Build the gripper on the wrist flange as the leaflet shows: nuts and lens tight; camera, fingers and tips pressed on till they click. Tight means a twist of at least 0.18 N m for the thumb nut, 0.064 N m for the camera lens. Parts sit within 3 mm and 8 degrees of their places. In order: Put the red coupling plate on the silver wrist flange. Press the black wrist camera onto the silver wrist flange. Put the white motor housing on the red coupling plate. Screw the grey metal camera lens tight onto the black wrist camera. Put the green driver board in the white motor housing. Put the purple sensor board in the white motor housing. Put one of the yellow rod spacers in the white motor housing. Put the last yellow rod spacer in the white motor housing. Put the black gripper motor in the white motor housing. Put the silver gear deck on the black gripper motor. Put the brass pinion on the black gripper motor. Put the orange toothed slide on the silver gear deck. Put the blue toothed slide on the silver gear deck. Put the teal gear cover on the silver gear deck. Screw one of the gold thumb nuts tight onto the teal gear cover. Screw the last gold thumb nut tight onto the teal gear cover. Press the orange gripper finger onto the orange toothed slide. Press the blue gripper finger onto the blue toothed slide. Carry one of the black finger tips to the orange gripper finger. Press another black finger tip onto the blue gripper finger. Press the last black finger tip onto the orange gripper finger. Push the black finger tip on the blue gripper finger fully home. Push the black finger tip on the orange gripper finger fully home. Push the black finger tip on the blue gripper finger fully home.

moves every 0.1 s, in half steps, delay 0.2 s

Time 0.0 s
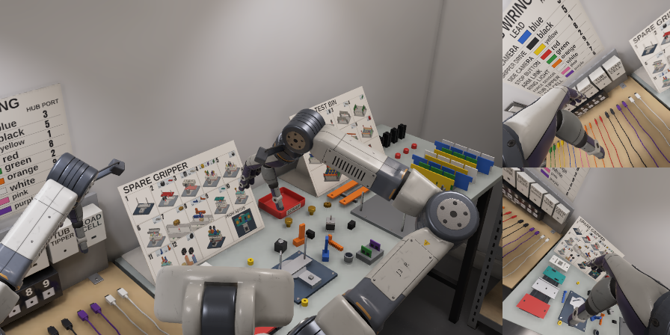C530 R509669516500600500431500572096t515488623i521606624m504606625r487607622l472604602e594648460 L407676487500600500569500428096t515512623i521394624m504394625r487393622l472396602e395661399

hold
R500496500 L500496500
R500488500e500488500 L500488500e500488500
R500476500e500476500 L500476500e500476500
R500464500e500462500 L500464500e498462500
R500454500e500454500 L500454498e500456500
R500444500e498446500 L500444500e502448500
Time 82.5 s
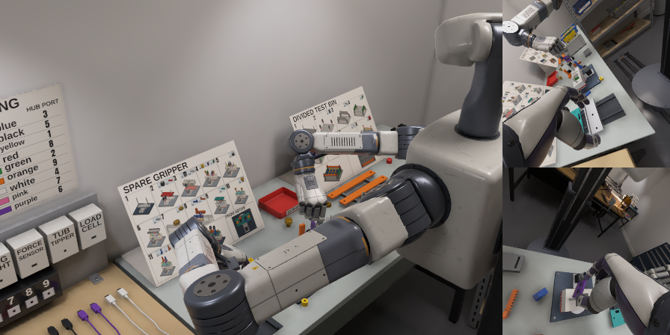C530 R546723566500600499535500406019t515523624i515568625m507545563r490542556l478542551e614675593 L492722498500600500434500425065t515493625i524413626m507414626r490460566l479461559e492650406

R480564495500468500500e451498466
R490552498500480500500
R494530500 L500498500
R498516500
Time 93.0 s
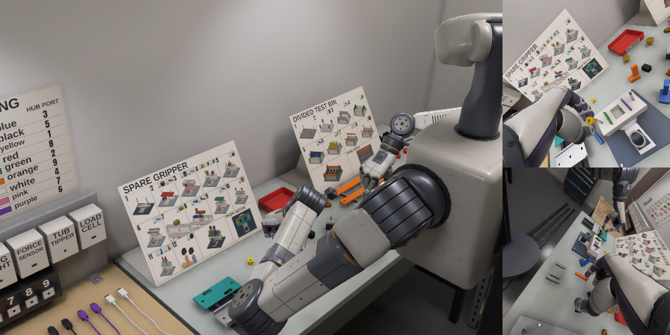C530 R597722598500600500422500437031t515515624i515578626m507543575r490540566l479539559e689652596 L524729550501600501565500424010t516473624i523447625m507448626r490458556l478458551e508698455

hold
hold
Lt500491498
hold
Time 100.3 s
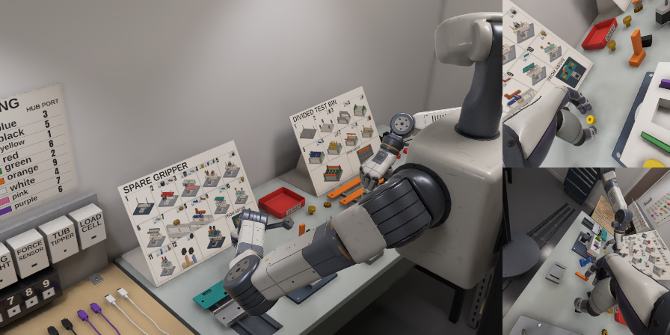C530 R597722598500600500422500437031t515515624i515578626m507543575r490540566l479539559e689652596 L503758570500600500519500402033t515477624i524430625m507430625r490460566l478461560e504691466

hold
hold
Lt500495500i500504500m500505500
hold
Lt500495500i500504500m500505500
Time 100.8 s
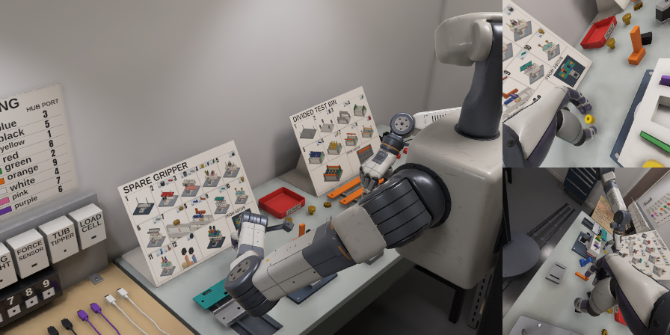C530 R597722598500600500422500437031t515515624i515578626m507543575r490540566l479539559e689652596 L503760570500600500519500402032t515477624i524430625m507430625r490460566l478461560e505692466

Lt500496500i500504500m500505500
Lt500496500i500504500m500505500
Lt500496500i500504500m500505500
Lt500496500i500504500m500505500
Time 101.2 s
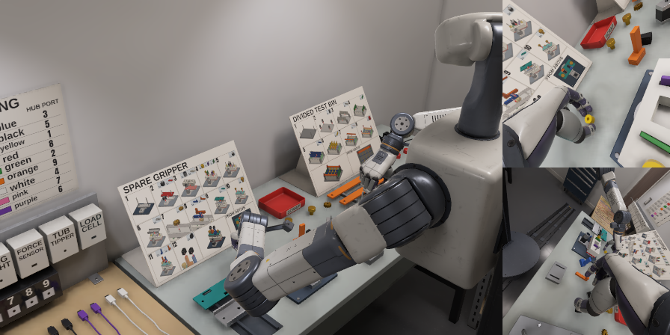C530 R597722598500600500422500437031t515515624i515578626m507543575r490540566l479539559e689652596 L503760570500600500519500402020t515471624i524435625m507436625r490460566l478461560e505692466

Lt500496500i500504500m500505500
Lt500495500i500504500m500505500
Lt499500500i500505500m500501500
Lt500496499i499501500m500502499l501500499
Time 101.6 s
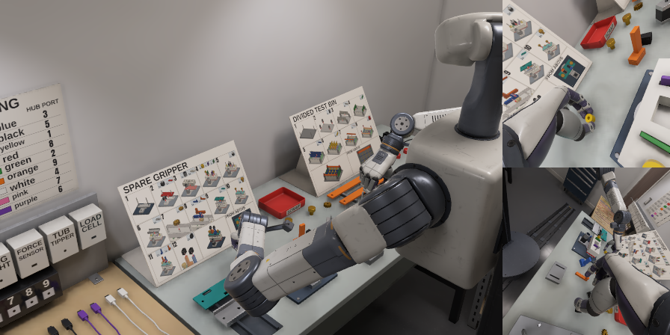C530 R597722598500600500422500437031t515515624i515578626m507543575r490540566l479539559e689652596 L503760570500600500519500402012t515467625i524439625m507442626r490460566l478461560e505692466

L498502500t501491497i499502499m499504498r500500498l501500498
Lt501488496i499502498m499505497r500500497l501500497
Lt501491497m499504498
L500498500t500492498i499505499m500505498r500500497l501500497
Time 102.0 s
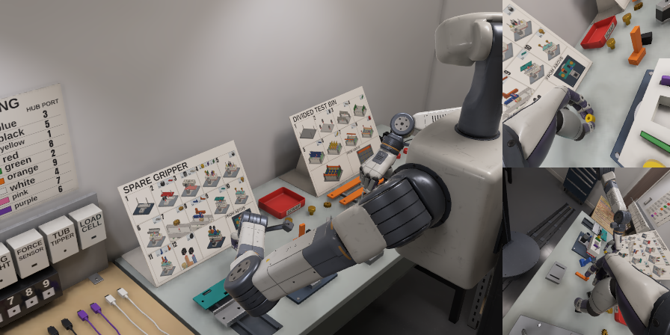C530 R597722598500600500422500437031t515515624i515578626m507543575r490540566l479539559e689652596 L503760570500600500519500402010t515466624i524440626m506443626r490460565l479461559e505692466

L502486500r500500497
L504470500l500500498
L518450499500498500500r500500497l500500498
L540436497500494500500
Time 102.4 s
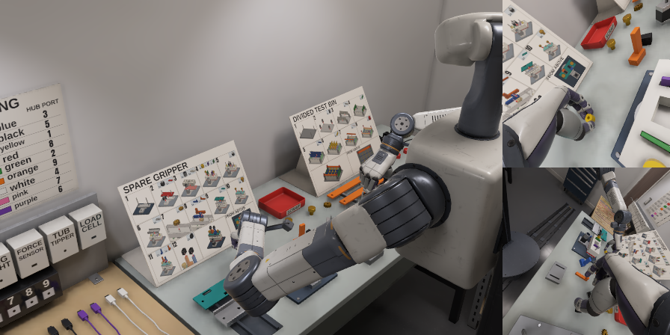C530 R597722598500600500422500437031t515515624i515578626m507543575r490540566l479539559e689652596 L503758570500600500519500402009t515466624i524440626m506443625r490460561l479461555e505692466

L574426498500488500500r500499497l500499498
L598424497500484500500t500490497
L612422498500482500500t500489497m500505498l500499498
L614424498500482500500t500488497i499505498m500506498r499499498e523516531
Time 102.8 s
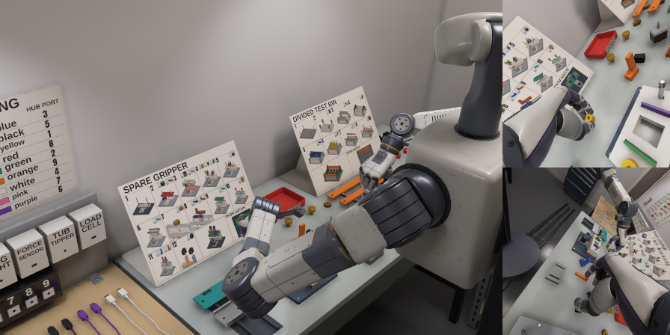C530 R596722598500600500422500437031t515515624i515578626m507543575r490540566l479539559e689652596 L512746570500600500524500403009t515466624i524441626m506443625r491460558l479460553e504692464

L610430498498482500500i499506498l500499499
L602440497498482500500t500488496l500499499
L580464499498486500500m499506497r500498499
L556490498498492500500
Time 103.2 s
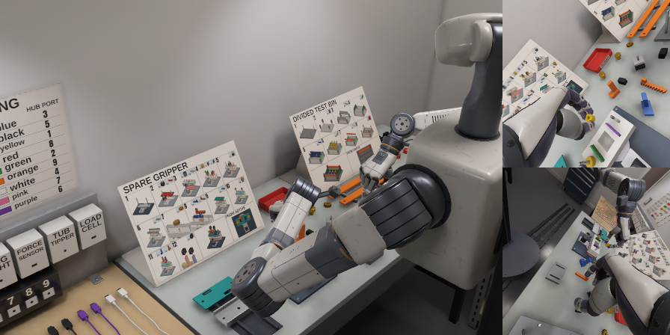C530 R597722598500600500422500437031t515515624i515578626m507543575r490540566l479539559e689653596 L533732569500600500535500406009t515466625i524441625m507443626r490459557l478459551e508695468

L528506499498496500500
L512508500
L500506500
hold
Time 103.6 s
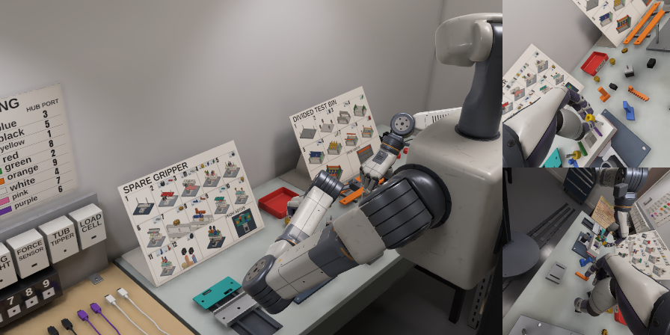C530 R597722598500600500422500437031t515515624i515578626m507543575r490540566l479539559e689653596 L543730568500600500541500409008t515465624i524441625m506443626r490457556l478459551e514698473

hold
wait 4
L500502500
L500506498
L500510496
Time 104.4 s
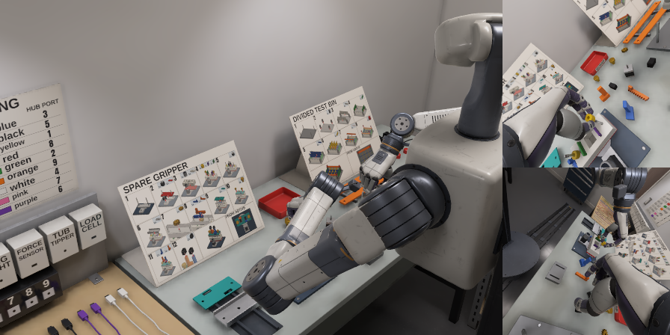C530 R597722598500600500422500437031t515515624i515578626m507543575r490540566l479539559e689653596 L543730568500600500541500409008t515465624i524441625m506443626r490457556l478459551e514698473

L500510496502500500500
L500510498
L502508500t499489497
L502506500
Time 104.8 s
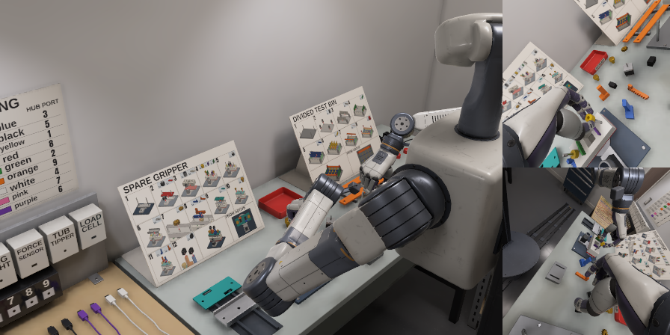C530 R597722598500600500422500437031t515515624i515578626m507543575r490540566l479539559e689653596 L542732568500600500541500409008t515465624i524441625m506443626r490457556l478459551e514698473

hold
hold
L500500500
hold
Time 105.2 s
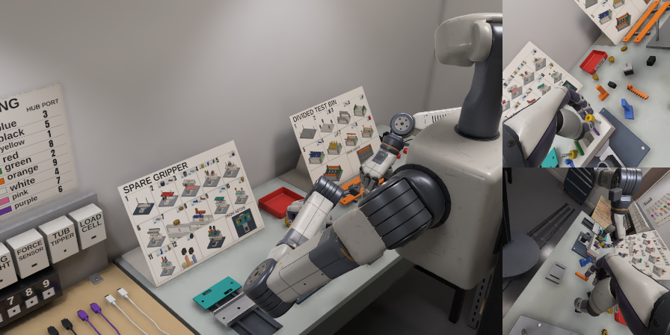C530 R597722598500600500422500437031t515515624i515578626m507543575r490540566l479539559e689653596 L543733568500600500541501409009t515466625i524441625m506443626r490457556l478459551e514699472

L500502500
L500508500
L500512500
L498512498
L498508500
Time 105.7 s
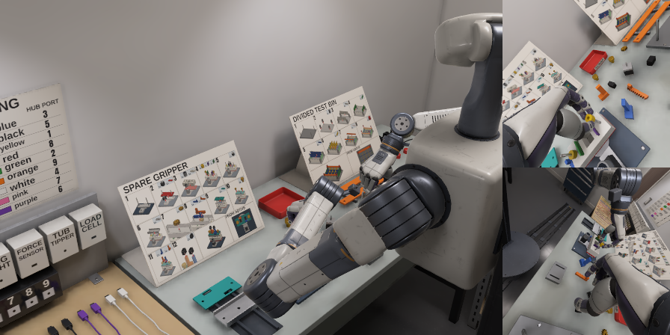C530 R597722598500600500422500437031t515515624i515578626m507543575r490540566l479539559e689653596 L543733568500600500541500409009t515466625i524441625m506443626r490457556l478459551e514699472

L500506502
hold
L504502500
L502502498
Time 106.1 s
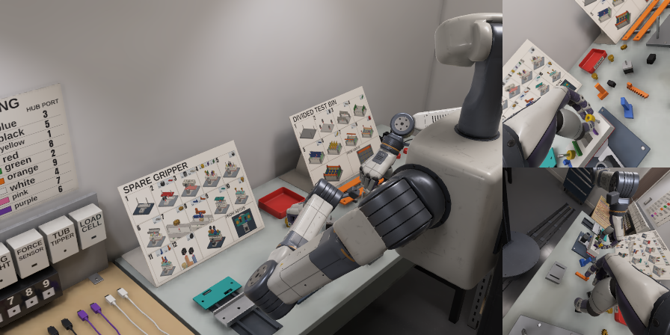C530 R597722598500600500422500437031t515515624i515578626m507543575r490540566l479539559e689653596 L542735568500600500541500409009t515466625i524441625m506443626r490457556l478459551e515700471

L500504498
hold
hold
hold
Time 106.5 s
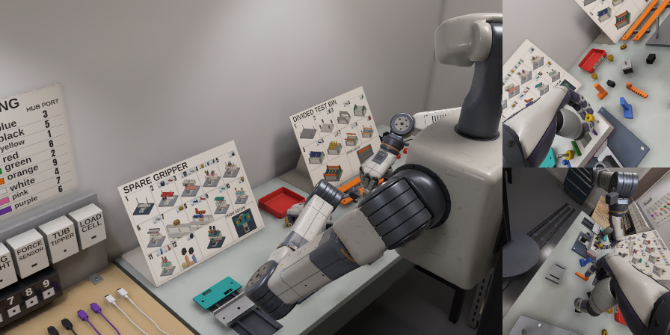C530 R597722598500600500422500437031t515515624i515578626m507543575r490540566l479539559e689653596 L543736568500600501541501409009t514465625i524441625m506443626r490457556l478459551e515700471

hold
L500500500
L500508500
L500522500
L500534500
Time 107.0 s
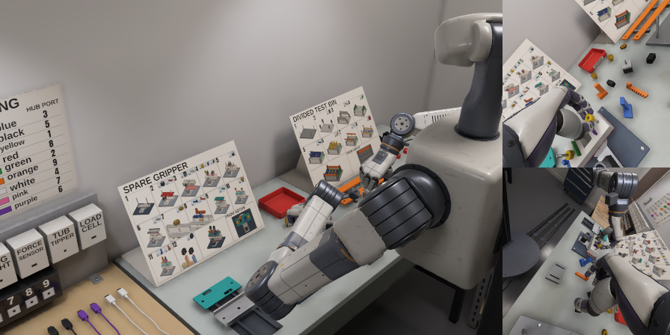C530 R597722598500600500422500437031t515515624i515578626m507543575r490540566l479539559e689653596 L543736568500600500541501409009t514465625i524441625m506443626r490457556l478459551e515700471

L500536500
L500528500
L500518500
L500510500
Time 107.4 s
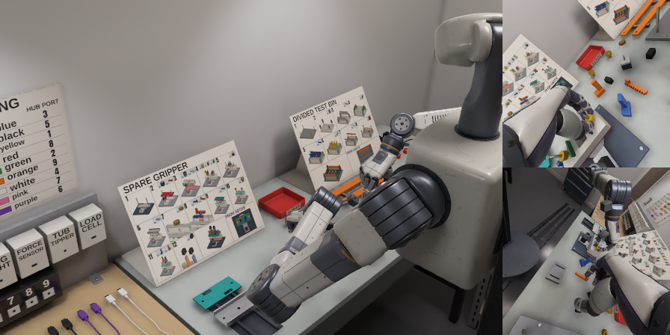C530 R597722598500600500422500437031t515515624i515578626m507543575r490540566l479539559e689653596 L543742568500600500541500409009t514465625i524441625m506443626r490457556l478459551e516701470

L500504500
hold
hold
R484512507500514500500t500503500i500496500 Lt500494499i499503499m500503499e494494504
R461526519500530500500t501508499i501491499m500500498r500501499l500500499 L500498500t500500499i500501500m500501500
